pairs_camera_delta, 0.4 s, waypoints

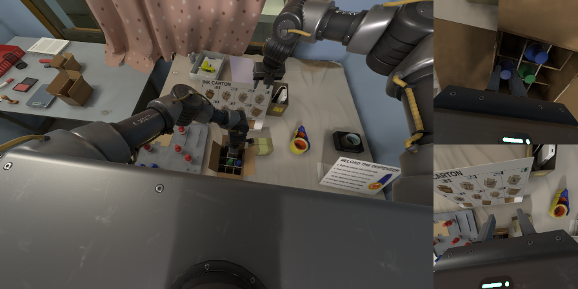R 202 -265 651, 4 17 98, 100 1 -4, 46. L 88 44 835, 0 41 91, -14 90 -41, 22. Base. Camera 871, 0 -42 -91

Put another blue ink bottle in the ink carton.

R: position x=+0 y=+0 z=+0 | L: position x=+0 y=+0 z=+0 grip=+15 | base forward=+0 left=+0 turn_left=+0.0
